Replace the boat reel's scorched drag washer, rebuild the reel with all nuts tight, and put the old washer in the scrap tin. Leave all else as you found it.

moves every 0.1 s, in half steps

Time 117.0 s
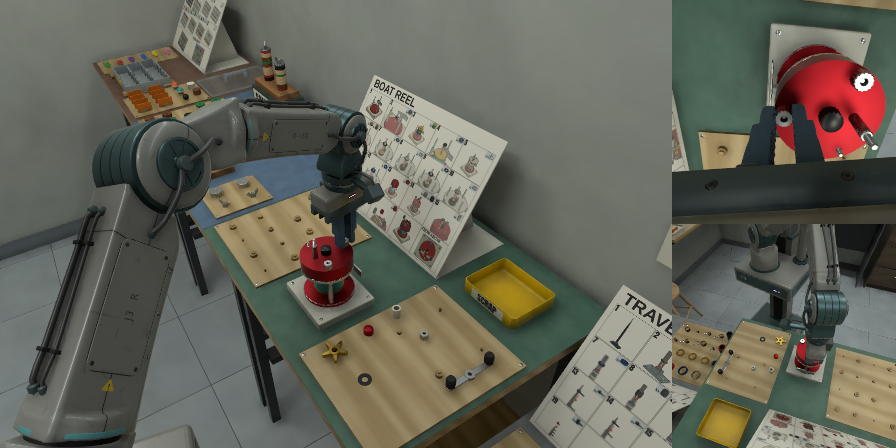C537 R495654438500600500425500434014e446570370

R501500502500492500500
R501500502500456500500e504500498
R502500499500416500500
R503500501501394502500
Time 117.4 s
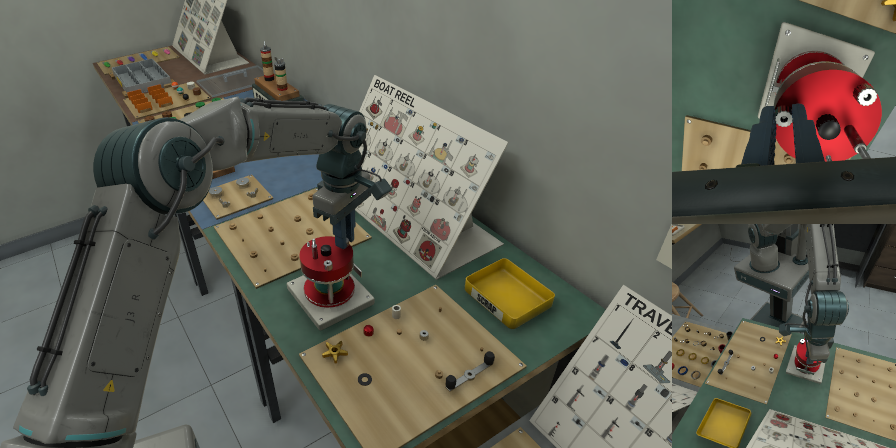C537 R495654438500600500447500415014e447569369

R503500501501388502500
R501500502501388502500
R501500502501388502500
R501500502501388502500
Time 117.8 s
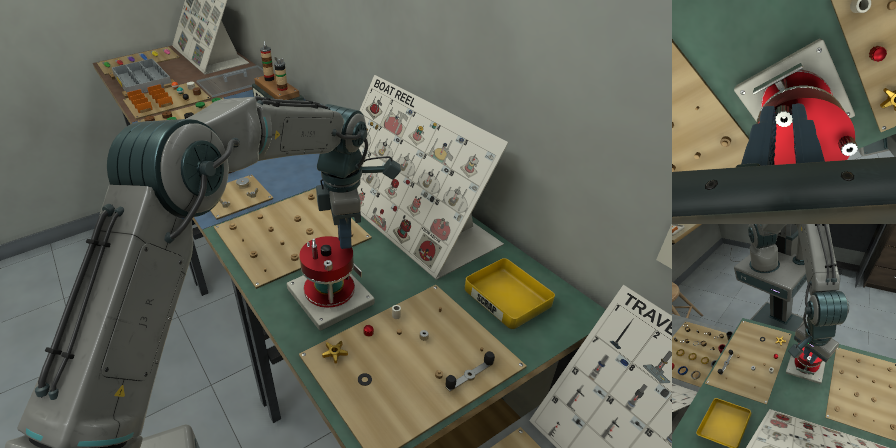C537 R495654438500600499522500402014e452568367

R501500502503388501500
R501500502503388501500
R501500502501388502500
R501500502501388502500e518500491
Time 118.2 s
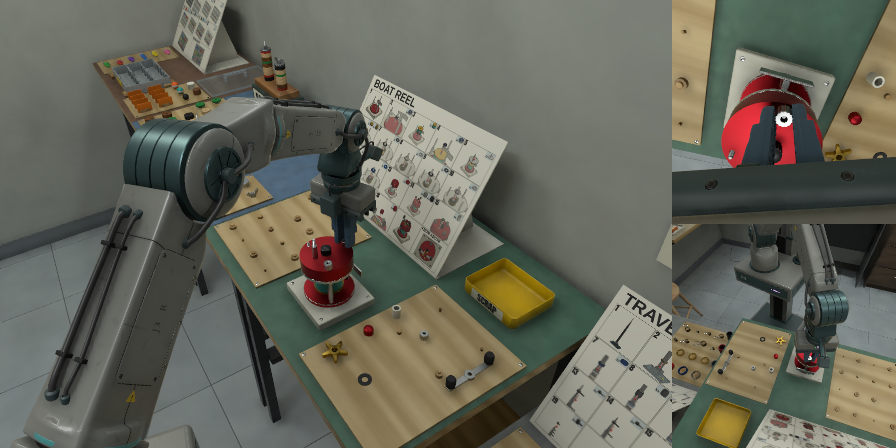C537 R495654438500600500585500447014e457567364

R501500502501388502500
R499500503503390501500
R499500503501390502500
R499500503501388502500
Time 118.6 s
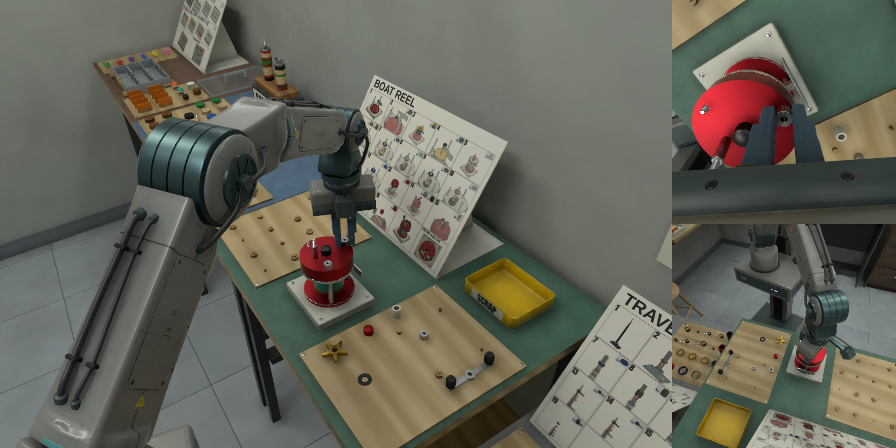C537 R495654438500600500598500522014e461567362

R499500503501388502500
R498500501501388502500
R498500501501388502500
R498500501502388504500
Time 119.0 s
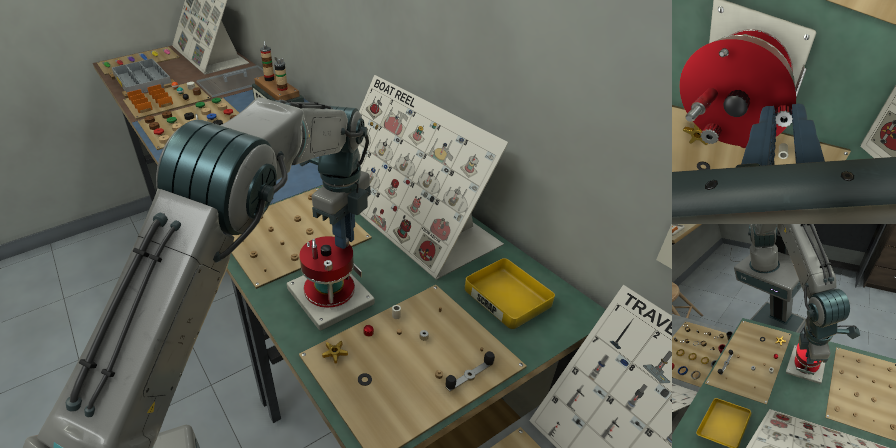C537 R495654438501600500553500585014e466567360

R498500501502390504500
R498500501501390502500
R500500500501388502500
R500500500501388502500
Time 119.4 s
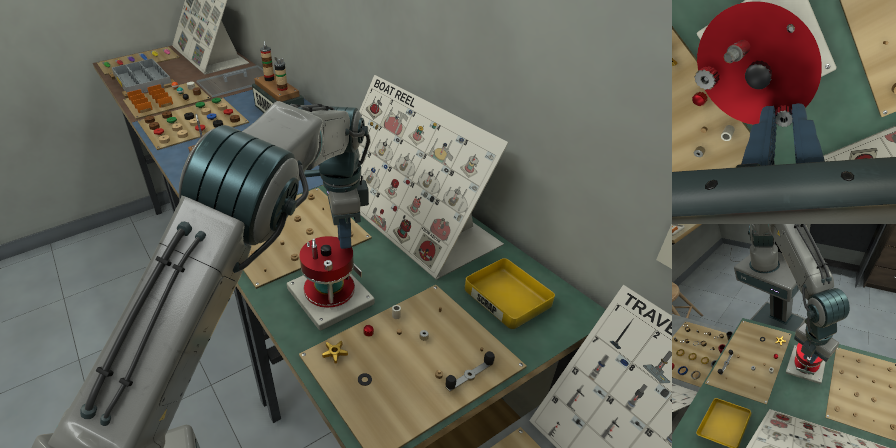C537 R496654438500600500477500597014e472569357

R500500500501396502500
R500500500501434502500
R498500501501474502500
hold
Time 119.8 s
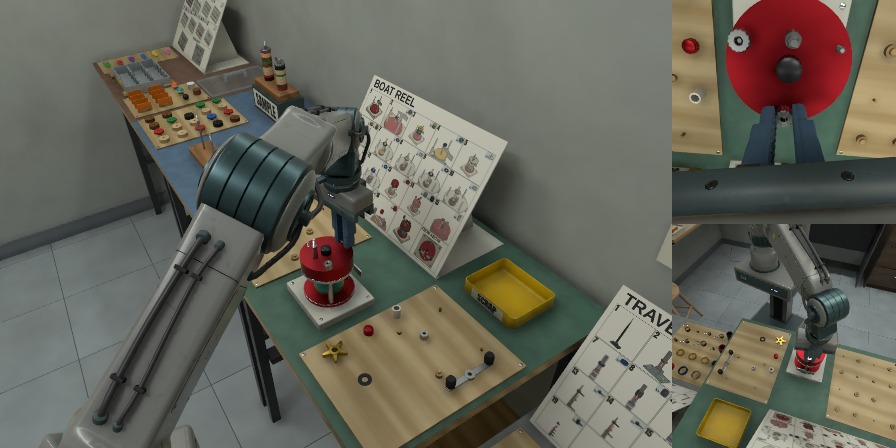C537 R496654438500600500434500575014e476570356

hold
R500500500500544500514
R501500502500586500511
R501500502500610500500e470490512
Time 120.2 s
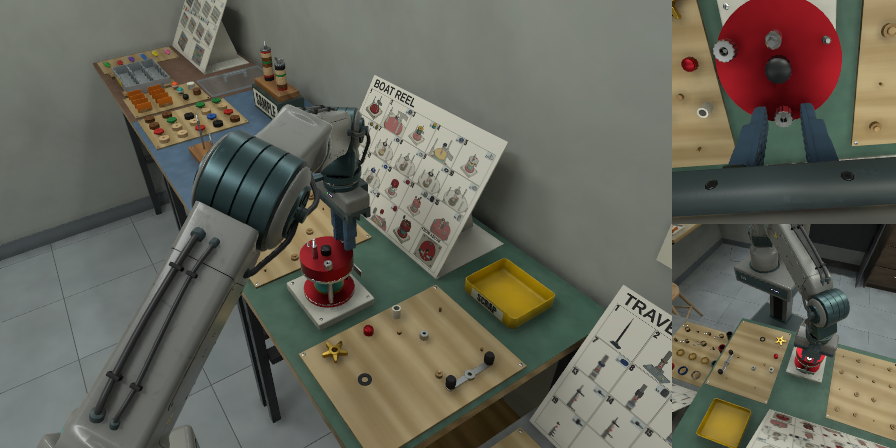C537 R495654438500600500458500591028e474569357

R502500499500612500500
R502498499499612498500
R501500497499610498500
R500500500500610500500
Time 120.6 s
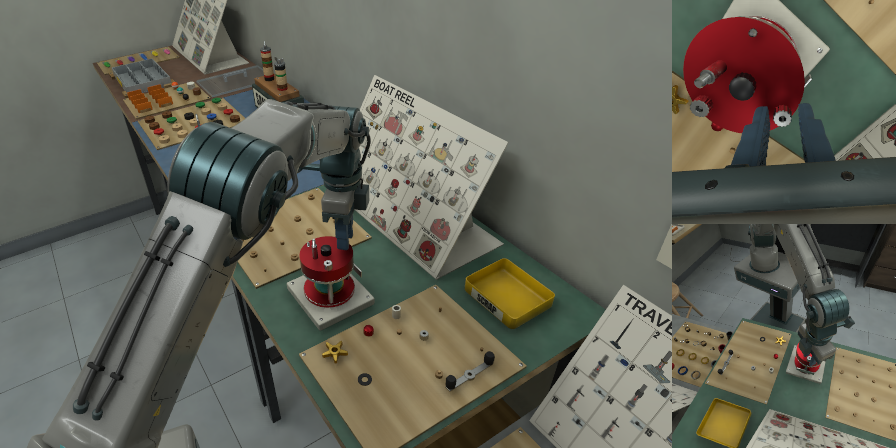C537 R496654438500600500535500594025e468568359

R499500498500610500500
R500498500499612498500
R500500500499610498500
R500500500500610500500
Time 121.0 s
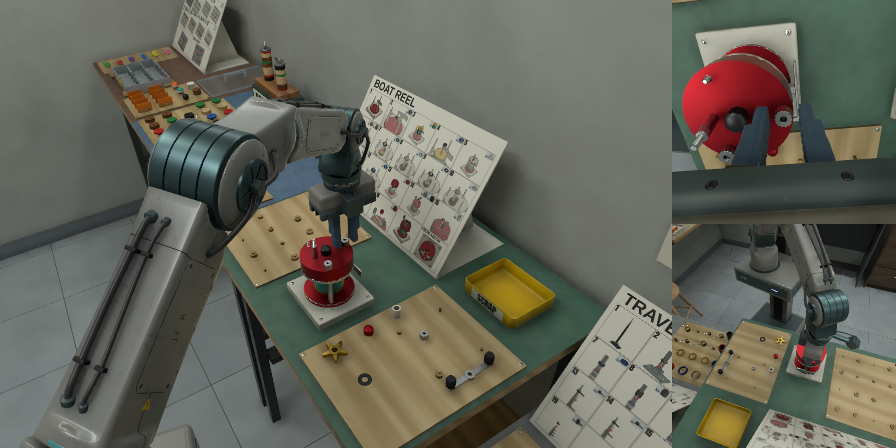C537 R496654438500600500591500542025e463567361

R502500499500610500500
R500500500500612500500
R498500501500612500500
R499500498499610498500
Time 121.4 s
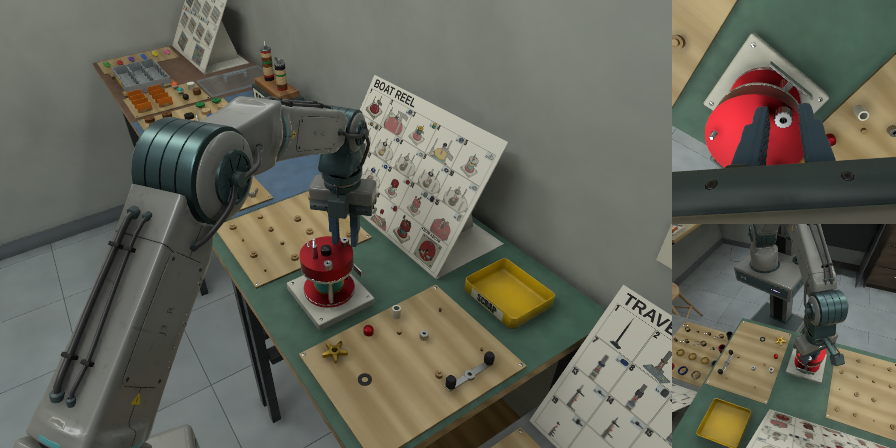C537 R496654438500600501594500465025e459567363

R501500497497610499500
R500500500500610500500e472506516
R501500502500612500500
R500498500500610500500
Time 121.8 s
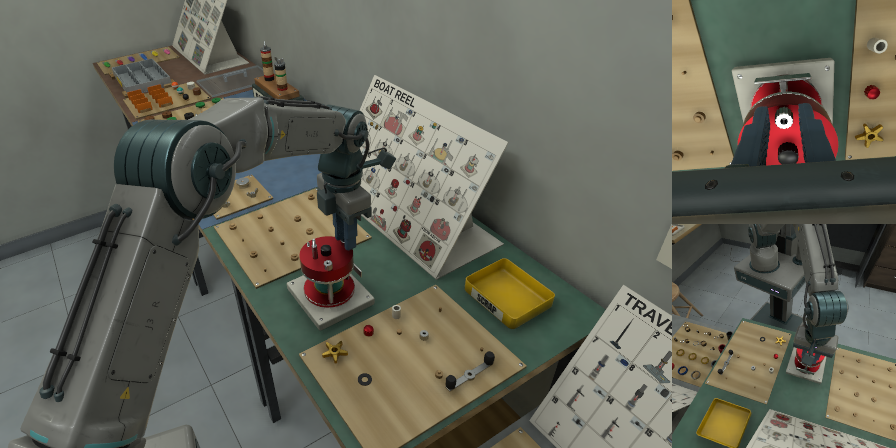C537 R496654438500600500542500409025e453568366

R499498498499610498500
R501500497499610498500
R498500501500612500500
R500500500500612500500
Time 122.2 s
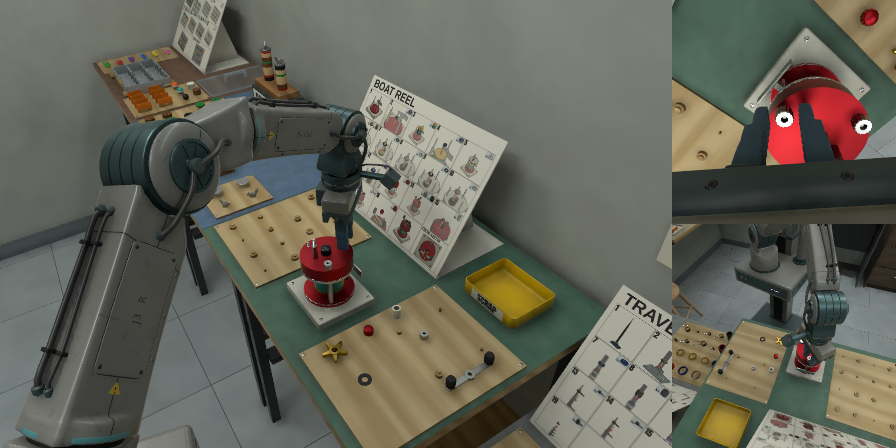C537 R495654438500600500466500406025e448569368

R500500500500610500500
R500500500499610498500
R500500500499610498500
R500500500500612500500
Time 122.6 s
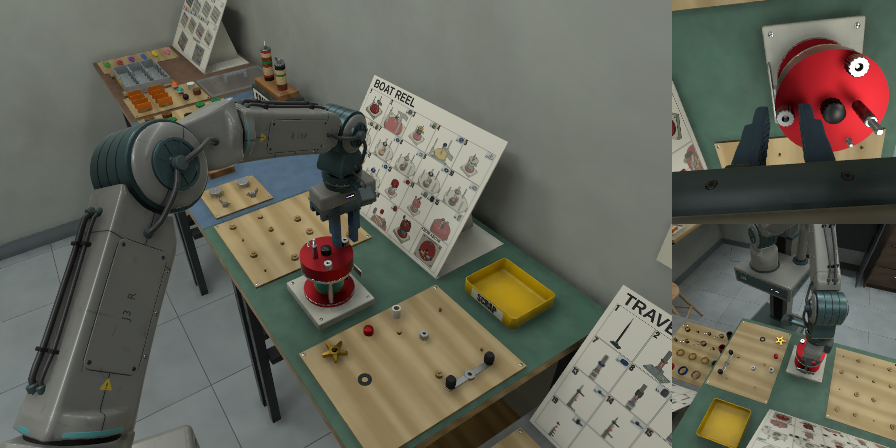C537 R496654438500600500409500458025e444571371

R500500500500604500500e476514514
R502500499500568500500
hold
hold
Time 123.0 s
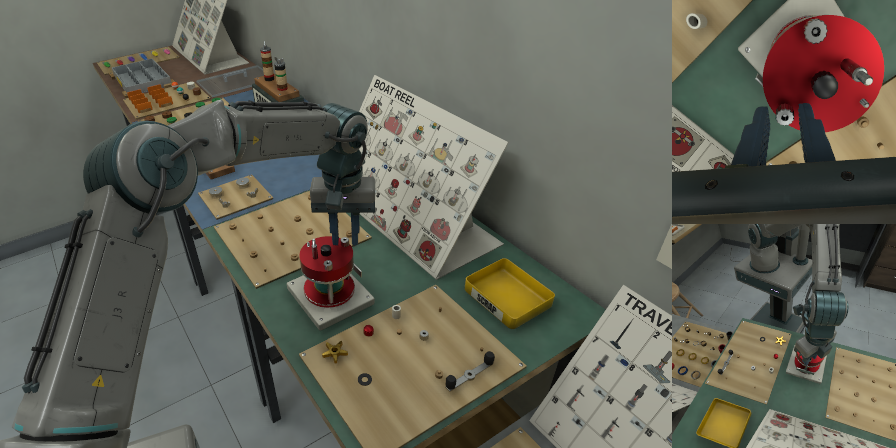C537 R496654438500600500400500507025e441573373

hold
R498500501500500500475
hold
R499498498
